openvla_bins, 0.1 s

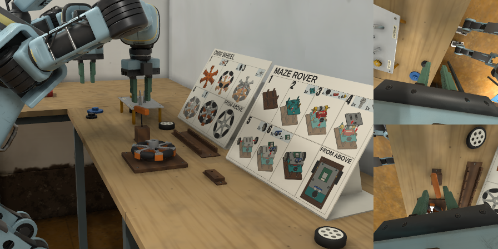R -142 -83 1416, -2 97 26, 81 -14 57, 36. L -355 -160 1626, -2 97 25, -87 11 -48, 26. Base. Camera 430, 2 -97 -26

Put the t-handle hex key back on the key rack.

123 118 123 128 128 128 83 128 128 128 128 128 128 61 128 128 128
